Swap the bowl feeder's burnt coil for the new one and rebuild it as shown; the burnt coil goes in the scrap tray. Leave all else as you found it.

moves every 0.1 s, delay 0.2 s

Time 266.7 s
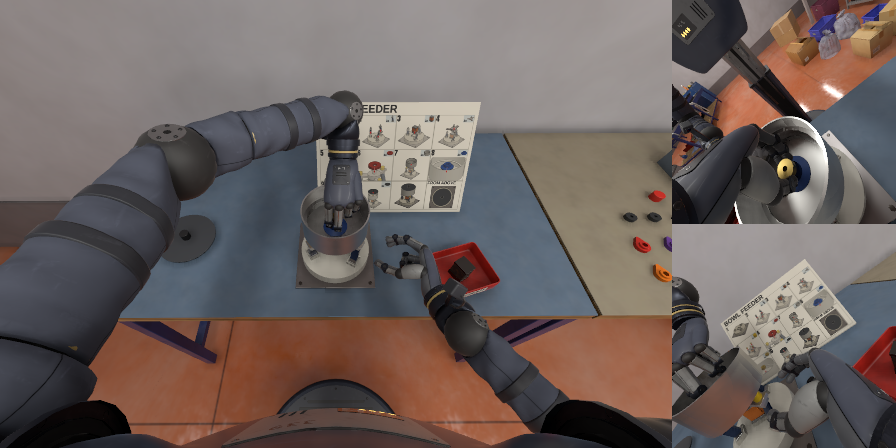C555 R528638328417531547550501587046t515517624i524577626m506577625r490540566l479539559e601617218 L500628344500600500506500600020t516471624i524436625m506435625r490458556l478458550e450563318 E500555

Lt499484495i499508497m500508497
L501500499500497500500t500494499i500503499m500503499
L501500499500486500500t500501500i500499500m500499500
L500500499500473500500t500502500i500497500m500498500e476501501
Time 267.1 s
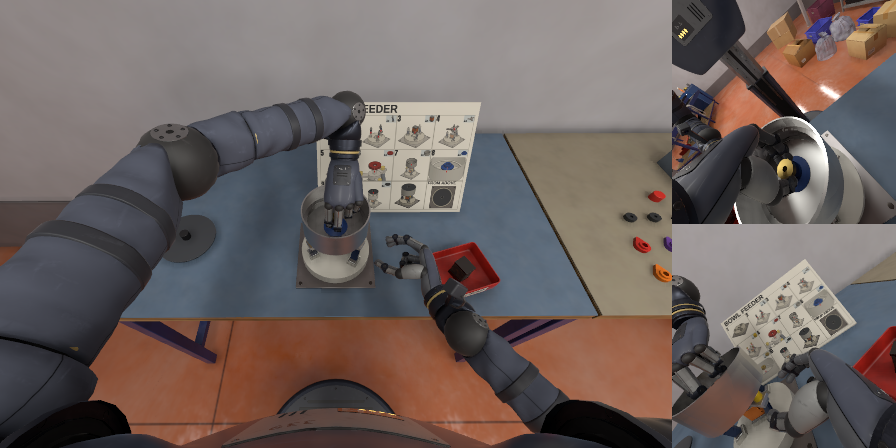C555 R529638328417531547550501587046t515517624i524577626m506577625r490540566l479539559e601617218 L500628344500600500506500600020t516471624i524437625m506435625r490457556l478458550e450563318 E500555

L500500500500462500500t500503500i499496500m500497500
L499500500500454499500t501503500i499496500m500496500
L499500500500451499500t500503500i500495500r500502503l500502504e448503493
L499499500500450500500t500503500r500501503l500501503
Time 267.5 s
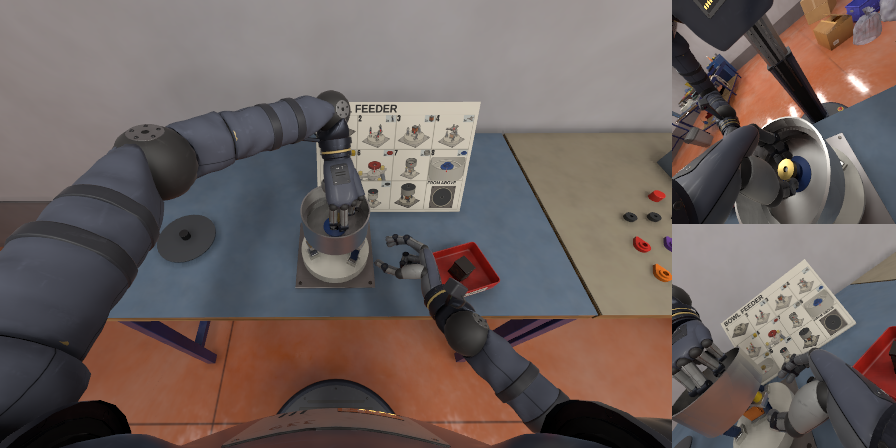C555 R528638328417531547550501587046t515517624i524577626m506577625r490540566l479539559e601617218 L500628344499600500462500592027t515475625i524433625m506432625r490457556l478458550e435564317 E500555

L499499500500450500500t499501500i500498500r500502506l501502506e451494488
L500500499501451499500r500500504l501501503
L500500500501455499500r500501503l500500502e465485489
L500499500501460499500r500500502l500500502e477476493
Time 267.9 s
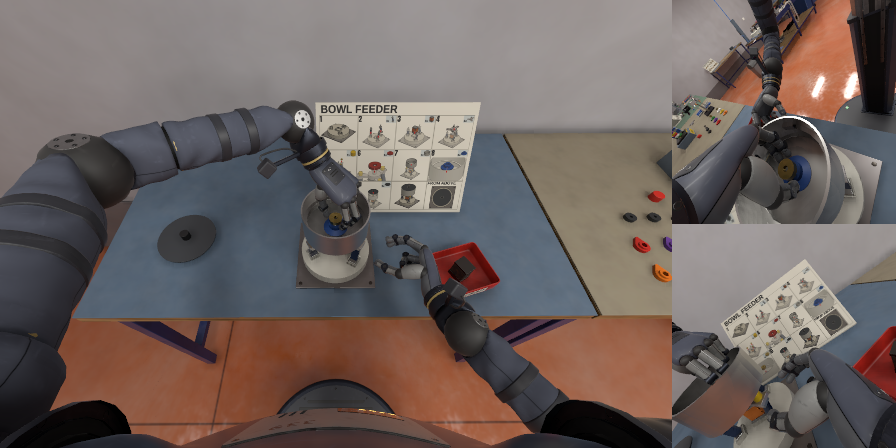C555 R529638328417531547550501587046t515517624i524577626m506577625r490540566l479539559e602617219 L500628344499600500409499541033t515478625i524429625m506429625r490459561l478460555e415562313 E500555

L499499500501465499500r500500502e487469497
L500500500500469499500r500500502
L500500499500472500500r500500502l500500502e498480500
L501500499500473500500e496497499
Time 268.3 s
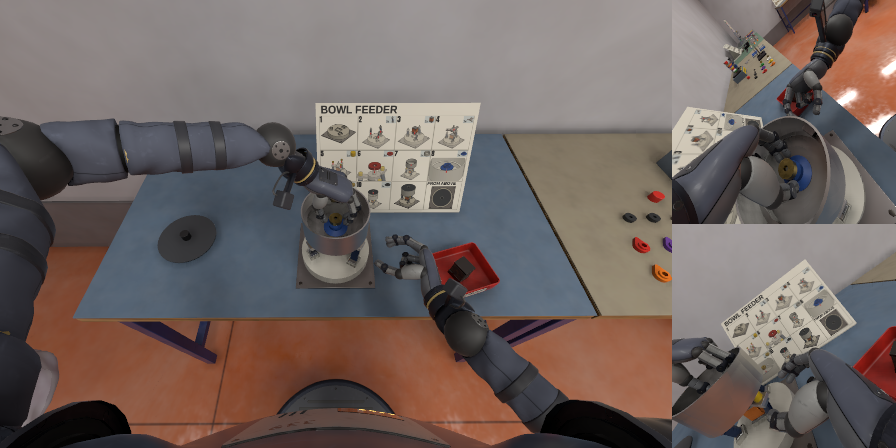C555 R529638328417531547550501587046t515517624i524577626m506577625r490540566l479539559e602617219 L500628344500600501402500479033t515477625i523429625m506429625r490459564l478460558e409551311 E500555

L500500499499471500500e492521495
L500500499500467500500e493538494
L499499502501462500500r500501501l501501500
L500500502501457500500
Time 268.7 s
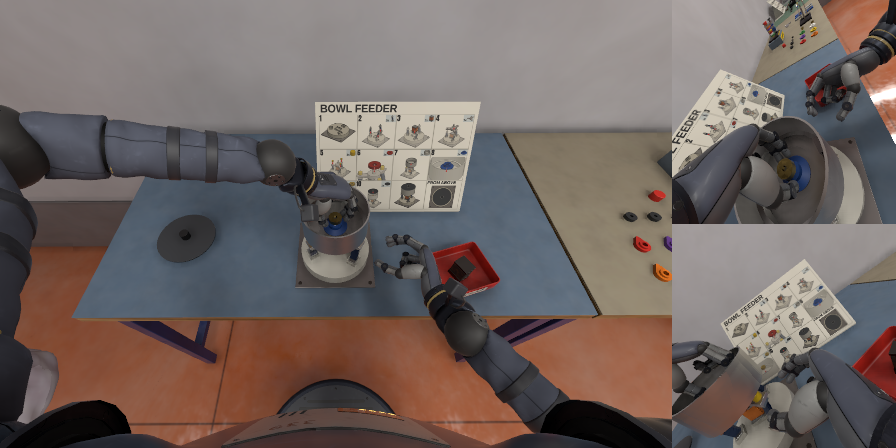C555 R528638328417531547550501587046t515517624i524577626m506577625r490540566l479539559e601617218 L500628343499600499416499445033t515477625i523429625m506429625r490459565l478460559e406557309 E500555

L501499501501453500500
L501500500500451500500
L501501500500451501500
L500501500500456501500e540509511
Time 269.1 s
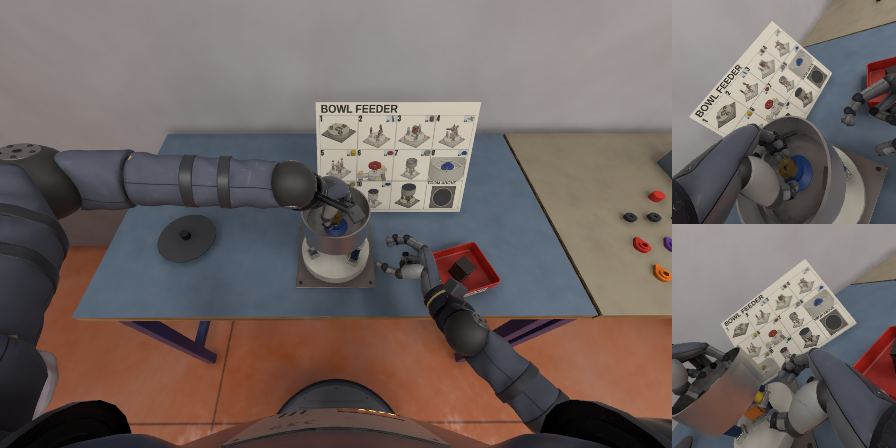C555 R528638328417531547550501587046t515517624i524577626m506577625r490540566l479539559e602617219 L500628344500600500467500405033t515477625i523429625m506429625r490460566l479461559e414568311 E500555

L500500500500465501500
L500500500500479502500
hold
hold
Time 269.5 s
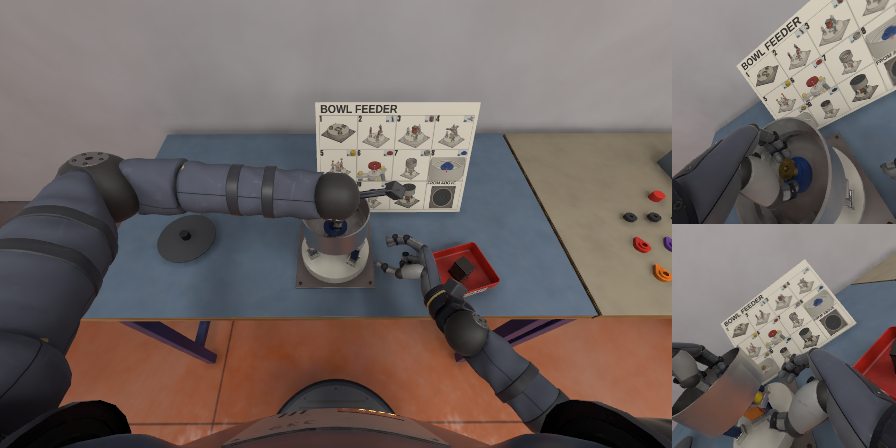C555 R528638328417531547550501587046t515517624i524577626m506577625r490540566l479539559e601617218 L500628344500600500525500403033t515477625i523429625m506429625r490460566l479461559e426572314 E500555

L499500500500500500500
hold
Lt500496500i500503500m500503500
Lt500487500i500512500m500512500
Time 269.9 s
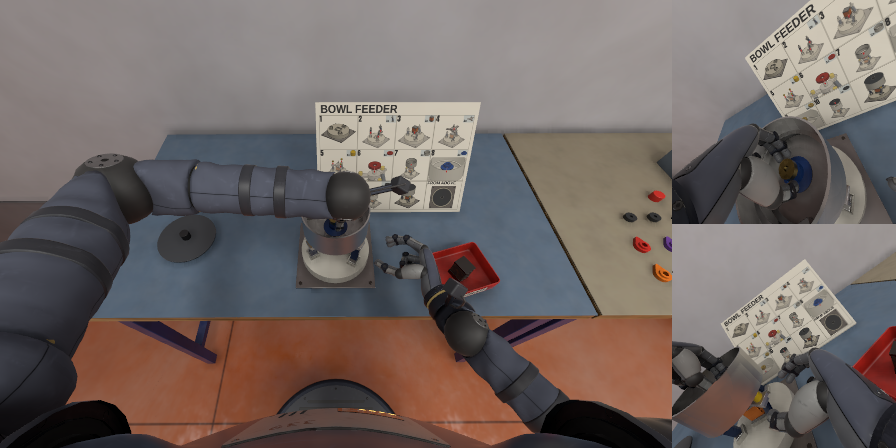C555 R529638328418531547550501587046t515517624i524577626m506577625r490540566l479539559e602617218 L500628344500600500528500404033t515477625i523429625m506429625r490460566l479461559e427572314 E500555

L500500499500502500500m500512500
L500500499500510500500t500496500i500504500m500502500
L500501500500519500500t501491496i499502498m500501497r500499498l500499499e484489499
L500501500500532500500t502482494i498506497m499505496r500500497l500500498
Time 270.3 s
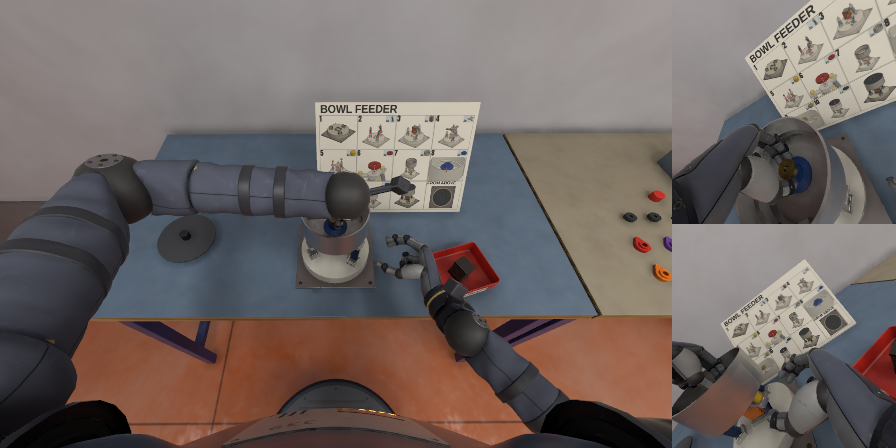C555 R528638328417531547550501587046t515517624i524577626m506577625r490540566l479539559e601617219 L500628344499600500525501403022t515473626i524435627m507436627r490460566l479461559e425571314 E500555

L500500500499544500500t502477491i498509496m499508495r500500497l501500497
L499499500500550500500t502479493i499510497m500508497r500500497l501500497e463484489
L499500500500550499500t502478493i499512497m500510497r500500497
L500499500500546499500i499513497r500500497l500500498e480477494
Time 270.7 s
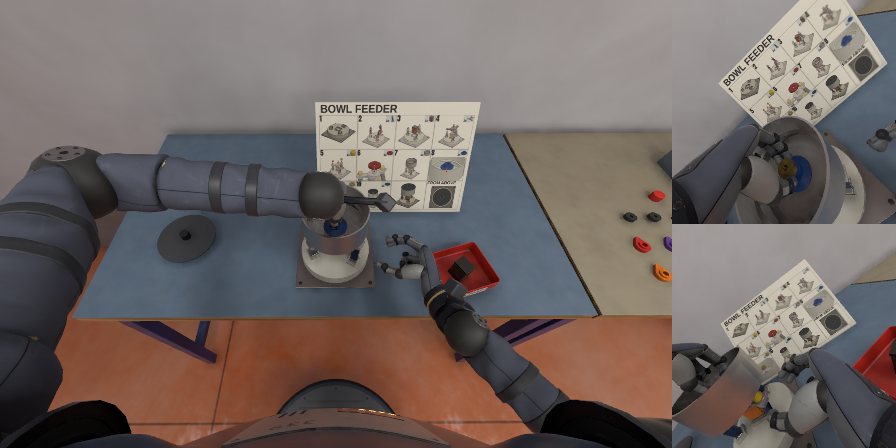C555 R529638328417531547550501587046t515517624i524577626m506577625r490540566l479539559e602617219 L500628344499600500463500407021t515470624i523433625m506435624r490460563l479461556e412565311 E500555

L500499500499540499500r500500497l500500498e491472499
L500500500499536500500i498513496l500500498
L500500500500533500500r500499497l500499498
L500500500500530499500
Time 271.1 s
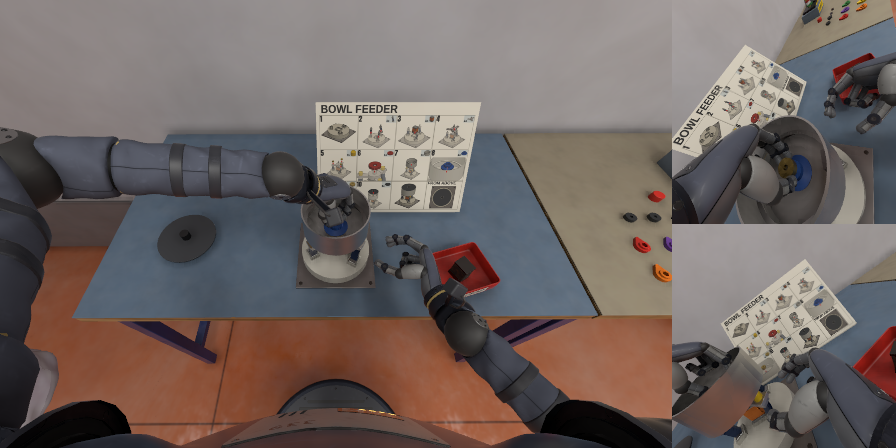C555 R529638328417531547550501587046t515517624i524577626m506577625r490540566l479539559e601617218 L500628344499600500416499446021t515470624i524434626m506436625r491460560l479461554e407554310 E500555

L500500500500529499500
L500500500500531500500r499499498l500499499e506513502
L500500499500534500500
L500500499500536500500
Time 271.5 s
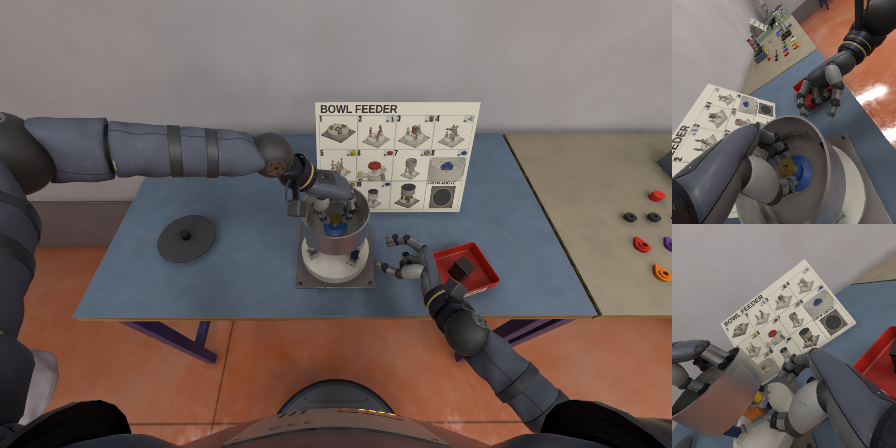C555 R529638328418531547550501587046t515517624i524577626m506577625r490540566l479539559e601617218 L500628344500600501402500483020t515470624i524434625m506436625r491459558l479460553e408555311 E500555

L500500499500542500500r500498499l500499499e524516508
L500500499500548500500
L500500499500550500500
L500500499500551501500e552503513
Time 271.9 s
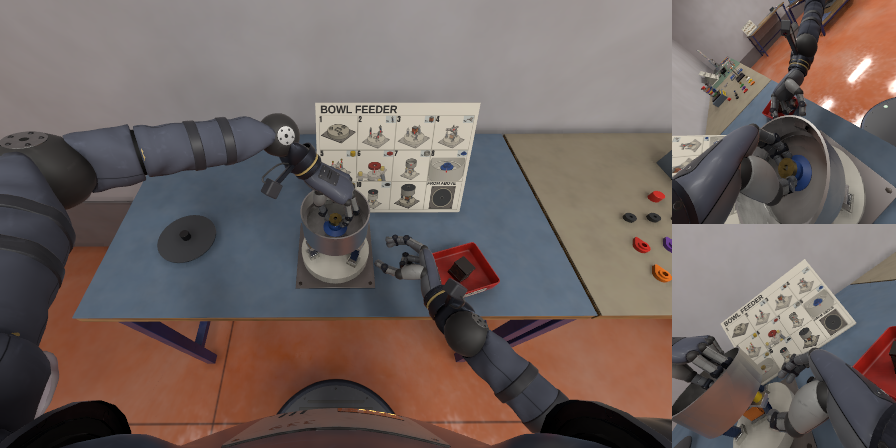C555 R529638328418531547550501587046t515517624i524577626m506577625r490540566l479539559e602617218 L500628344500600501408500540020t515470624i524434625m506436625r490458556l478459551e419563314 E500555

L500500499500551501500
L500500499500551501500
L499500499500545501500e548495504
L499500499500537501500
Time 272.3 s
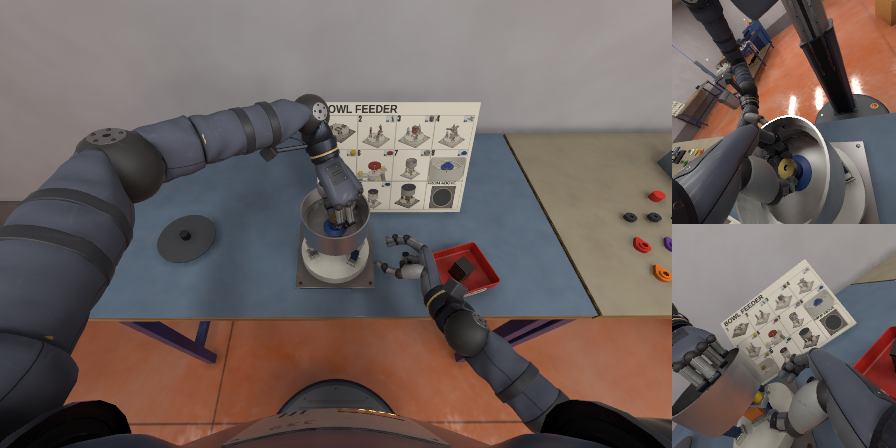C555 R528638328418531547550501587046t515517624i524577626m506577625r490540566l479539559e601617218 L500628344501600500461501592020t515471624i524434625m506436625r490457556l478458551e440564318 E500555

L499500500501523501500
L499500500501509501500
hold
hold
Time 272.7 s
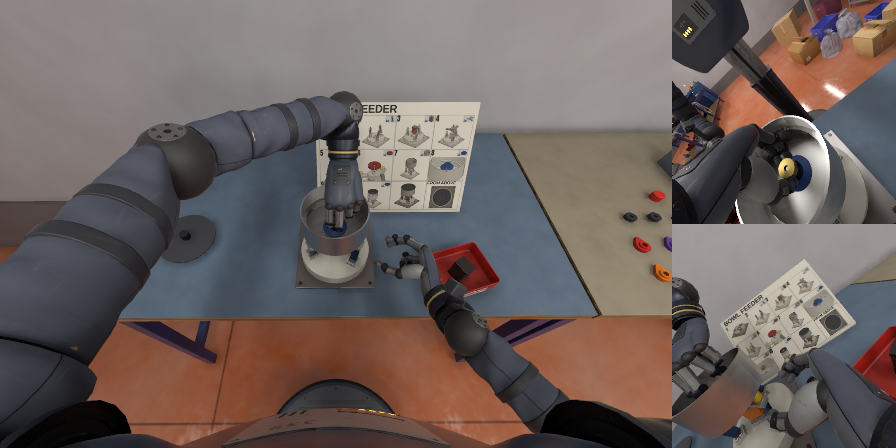C555 R528638328417531547550501587046t515517624i524577626m506577625r490540566l479539559e601617218 L500628344501600499506501600020t515471624i524434625m506436625r490457556l478458551e450563318 E500555

Lt501481494i499510497m500507497
L499500500500497501500t500492498i499504499m500503499
L498500500500486500500t500501500i500499500m500499500
L499500500501473500500t500502500i500498500m500498500
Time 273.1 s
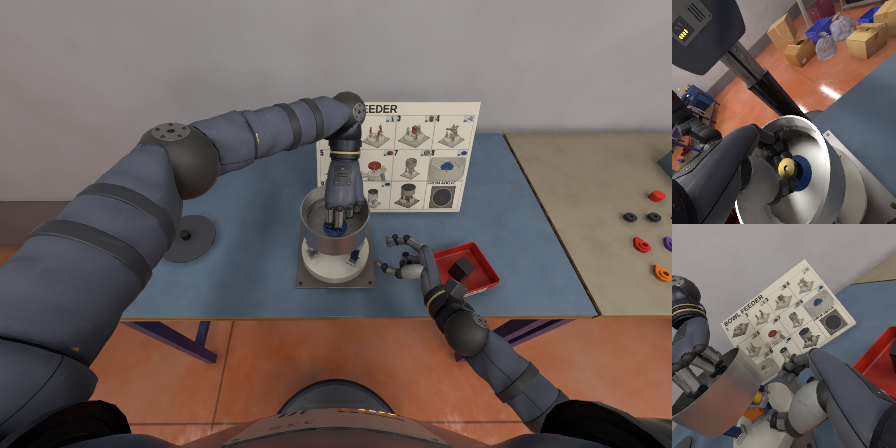C555 R528638328417531547550501587046t515517624i524577626m506577625r490540566l479539559e601617218 L500628344500600500506500600021t515471624i524434625m506436625r490457556l478458551e451563318 E500555

L499500500501461500500t501503500i500497500m500497500e462501500
L499500500500454500500t501503500i500496500m500496500
L499499500500451499500t501504500m500496500r500502504l500501503
L500499499500450499500m500497500r500501504e447498490
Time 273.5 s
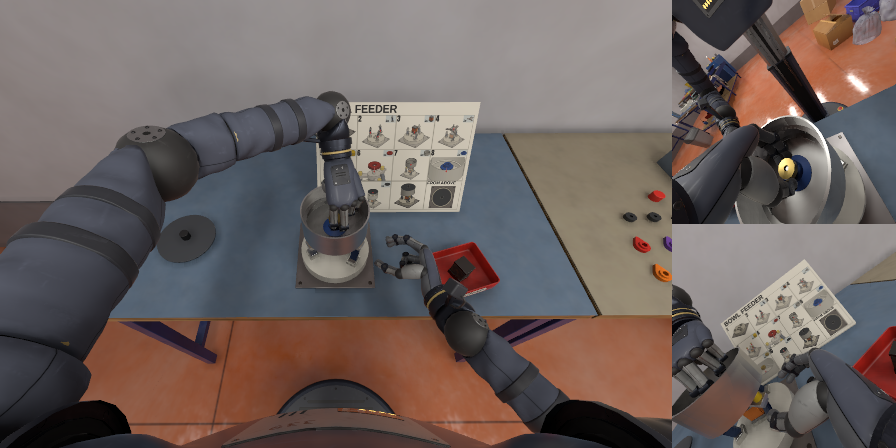C555 R529638328417531547550501587046t515517624i524577626m506577625r490540566l479539559e601617218 L500628344499600500461499592027t514474625i524432625m506433625r490457556l478458551e436564317 E500555

L500499499500449499500t500502500r500502507l501502506
L500499500501450499500l500501503
L500499500501455499500r500500504l500500503e467486490
L501499500500461499500r500500502l500500502e478472494
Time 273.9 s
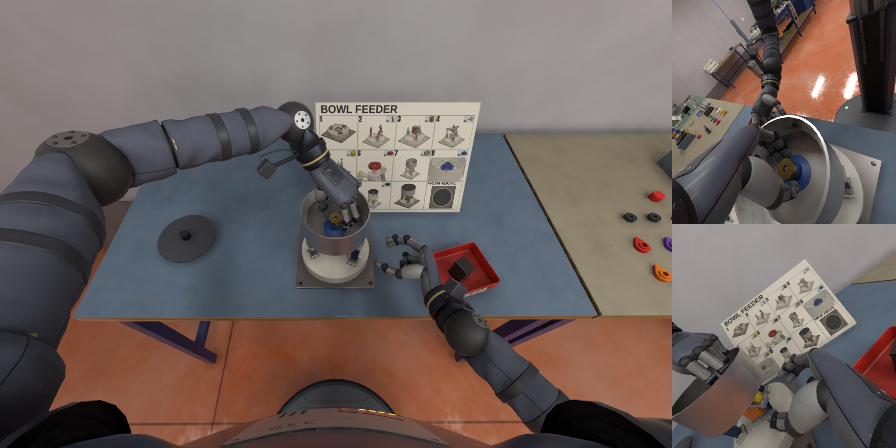C555 R529638328417531547550501587046t515517624i524577626m506577625r490540566l479539559e601617218 L500629344499600500409499541033t515478624i524429625m506429625r490459561l478460556e415562313 E500555

L501499500501465499500r500500502
L501499500501469500500
L500499499500473499500r500500502l501500501
L500500498500475499500e498491499
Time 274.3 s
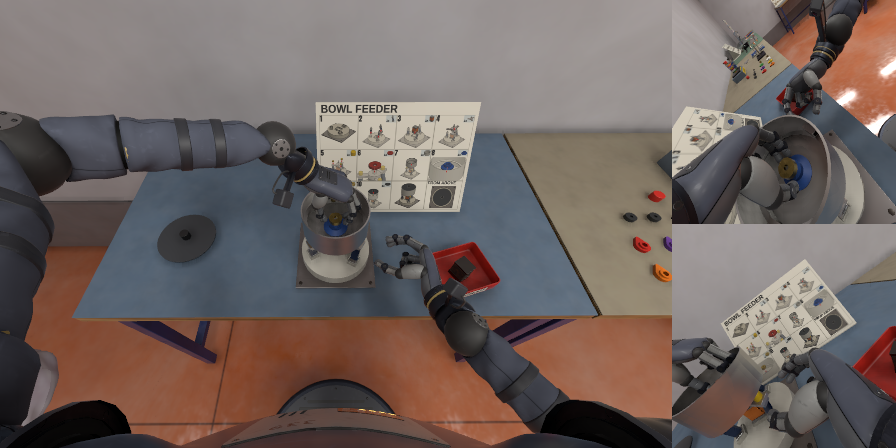C555 R529638328417531547550501587046t515517624i524577626m506577625r490540566l479539559e602617219 L500628344499600501401499485033t515478624i524429625m506429625r490459565l478460558e410549311 E500555

Re499500500 L500500498499473500500e492516496
L500501499499468500500l500501501e490538494
L500500502501463500500e495540495
L499499502501458500500
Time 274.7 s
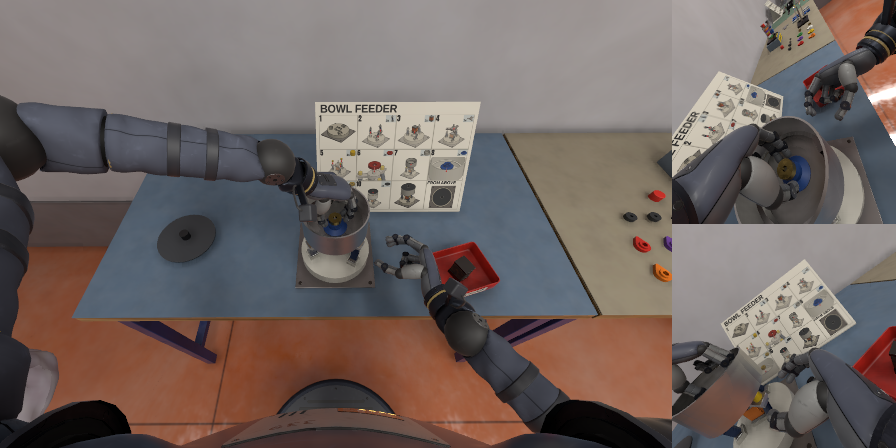C555 R528638328417531547550501587046t515517624i524577626m506577625r490540566l479539559e601617219 L500628344499600499415499447033t515478624i524429625m506429625r490459566l479460559e407554310 E500555

L501499501501454500500
L501500501501451501500
L501500500500450501500e537517511
L501500500500455501500
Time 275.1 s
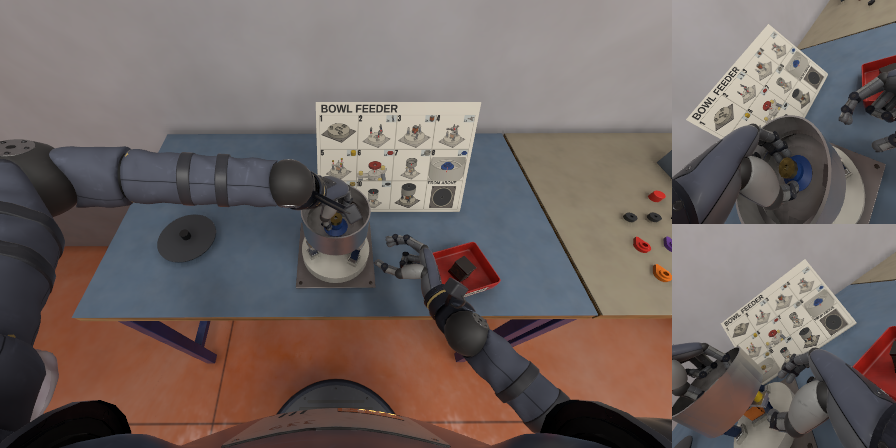C555 R529638328417531547550501587046t515517624i524577626m506577625r490540566l479539559e602617219 L500628344500600500473500404033t515478624i524429625m506429625r490459566l479461560e413566311 E500555

L501500500500463501500e535505509
L500500499500476501500
hold
L499501499500498501500
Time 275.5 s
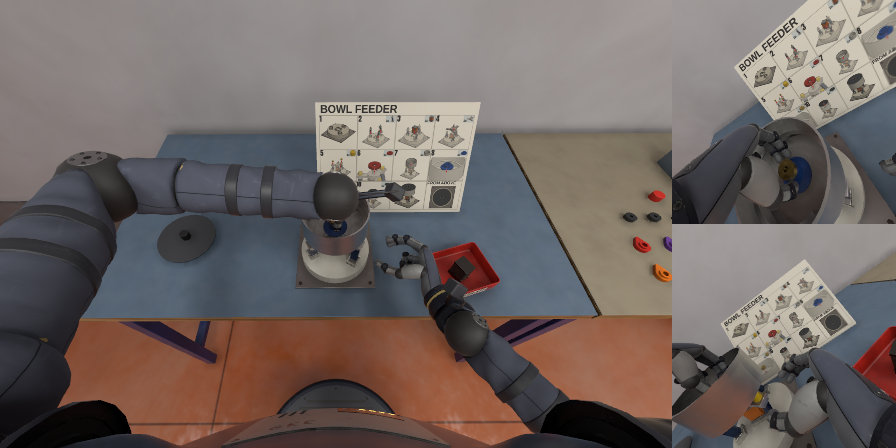C555 R528638328417531547550501587046t515517624i524577626m506577625r490540566l479539559e601617218 L500628344500600500524500403033t515478624i524429625m506429625r490459566l479461560e426570315 E500555

hold
L500500500t500498500i500501500m500501500
Lt500489500i500510500m500510500
L500500500500501500500t500487500i500512500m500512500
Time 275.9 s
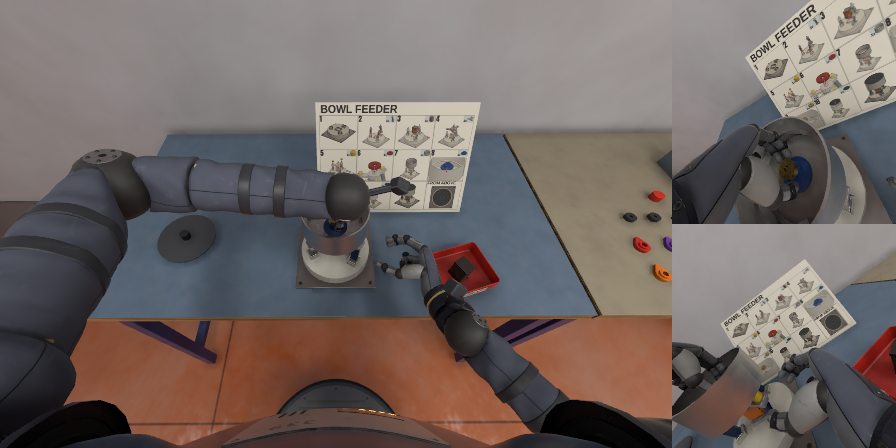C555 R529638328418531547550501587046t515517624i524577626m506577625r490540566l479539559e601617218 L500628344499600500528501404033t515478624i524429625m506429625r490459566l479461560e427570315 E500555

L500500500500508500500t500493500i500509500m500509500
L499500500500517500500t501493497i499500498m500500498r500500499l500500499e486493498
L499501500499530500500t502483494i498503497m500503496r500500497l501500497
L500501500499542500500t502476491i498507496m500506495e466484493
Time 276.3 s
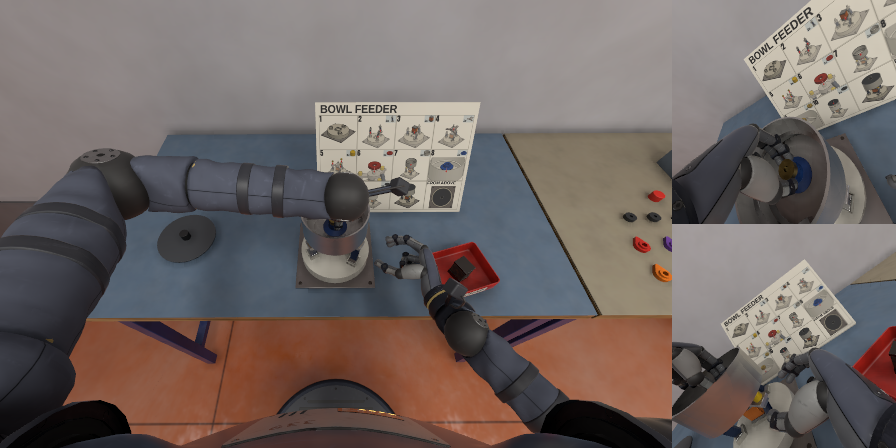C555 R528638328417531547550501587046t515517624i524577626m506577625r490540566l479539559e601617219 L500628344499600501520501402023t515474626i525436626m506436626r490459566l479461560e424569314 E500555

L500500501500549500500t501479493r500500497l501499497
L500499500500551499500t501479493i499512497m500509497r500500497l501499497e466482489
L500499500500547499500r500500497
L501500500500541499500r500500497l500500498e490473498
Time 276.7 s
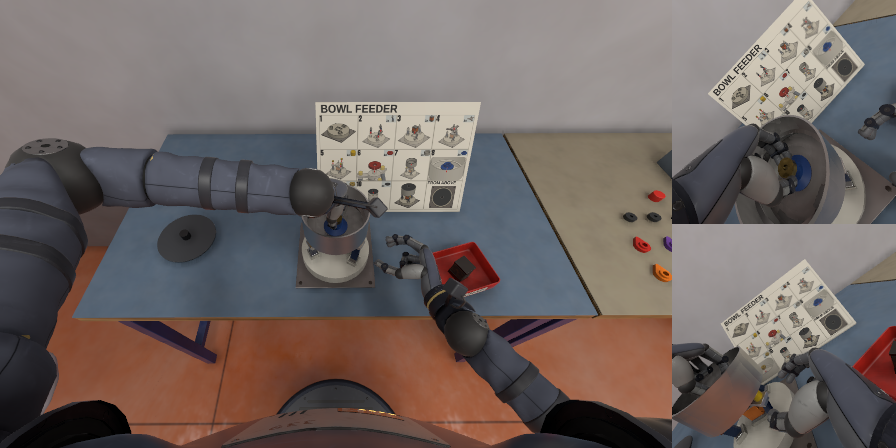C555 R529638328417531547550501587046t515517624i524577626m506577625r490540566l479539559e602617219 L500628344499600500450499414021t516471624i524434625m506435624r490459562l479460556e410561311 E500555

L501500499499537499500r500500497l500500498
L500499500499533499500
L500499500500529500500r500499497l500499498
L500500500501528500500t501482494i498510497m500507497
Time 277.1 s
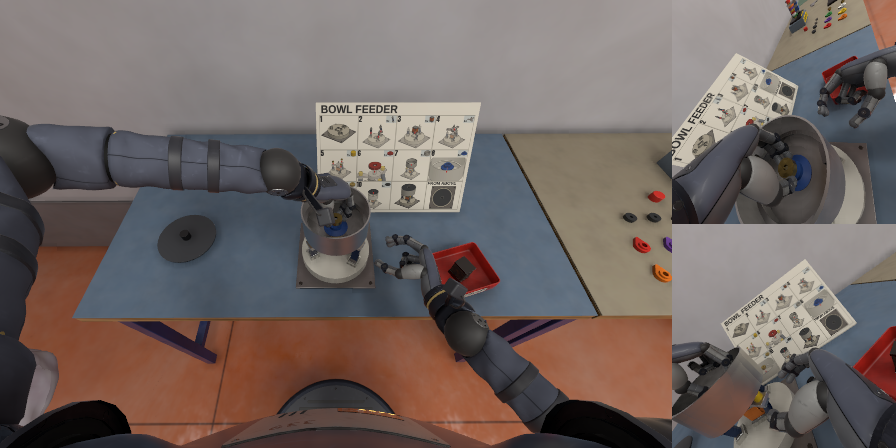C555 R529638328418531547550501587046t515517624i524577626m506577625r490540566l479539559e601617218 L500629344499600500414499449021t515471624i524435625m506436624r490459559l479460553e408551310 E500555

L501500500500529500500t501486496i498508498m500505498e500523499
L501499500500533500500r499499499l500499499e502542497
L500499500499538500500t501484495m500506498e511542499
L500500500499543500500t501481494i499510497m500507497
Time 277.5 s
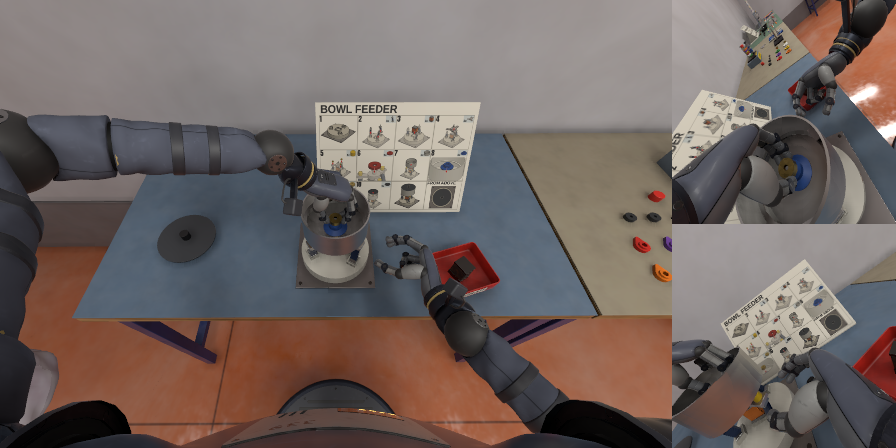C555 R529638328417531547550501587046t515517624i524577626m506577625r490540566l479539559e602617219 L500628344499600501400499490021t515471624i524435625m506436624r490459557l479459552e409559310 E500555

L500500499500547500500t500484495i499510497m500507498r500499499
L500500499500550500500t500486496i499509497m500506498
L500500499500551500500i499508498e550498514
L500500499500551500500t501484496i499509498m500507498
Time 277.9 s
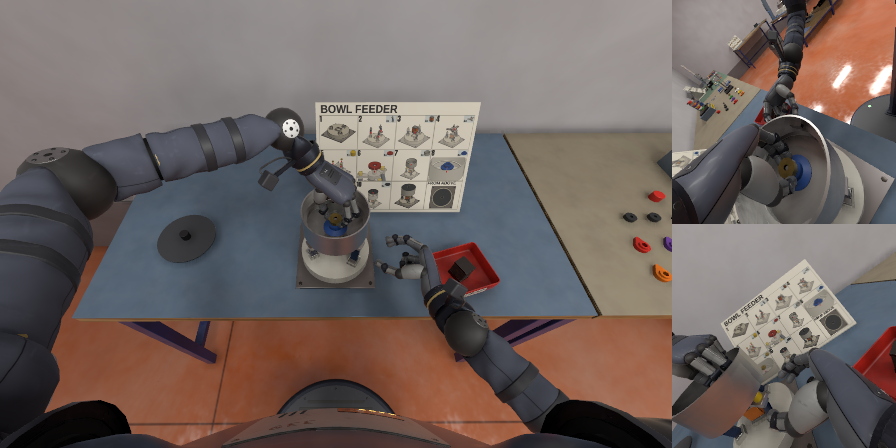C555 R529638328418531547550501587046t515517624i524577626m506577625r490540566l479539559e601617218 L500628344500600500421500561021t514471624i524435625m506435625r490457556l478458551e423568314 E500555

L500500499500551501500t502481494i498510497m500507497e554490508
L499500499500547501500t502479493i498511497m500508497
L499500500501539501500i498510497
L499500500501526501500
